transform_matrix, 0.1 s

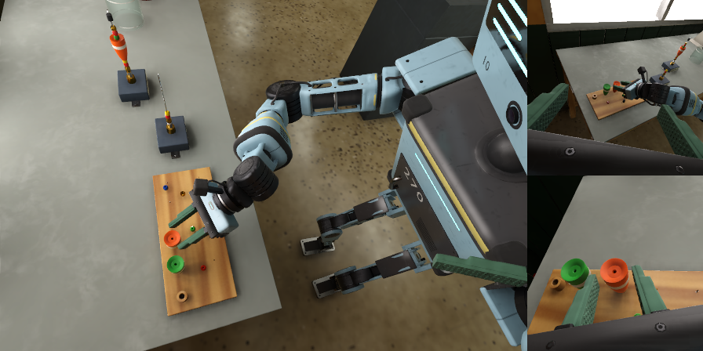R 678 -63 80, 80 22 -57, 26 -96 0, 42. L 423 177 414, 74 -50 -44, -56 -83 -1, 110. Base. Camera 633 117 680, -25 -42 -87, -96 25 15
right matrix: 0.546 0.263 0.795 0.678 0.146 -0.965 0.219 -0.063 0.825 -0.003 -0.565 0.080; gripper: 0.042
left matrix: 0.361 -0.561 0.745 0.423 -0.251 -0.828 -0.502 0.177 0.898 -0.006 -0.440 0.414; gripper: 0.110
base: 0.000 0.000 0.000

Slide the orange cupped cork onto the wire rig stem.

right matrix: 0.545 0.264 0.796 0.692 0.146 -0.965 0.220 -0.059 0.826 -0.003 -0.564 0.069
left matrix: 0.360 -0.562 0.745 0.423 -0.251 -0.827 -0.502 0.177 0.898 -0.006 -0.439 0.415
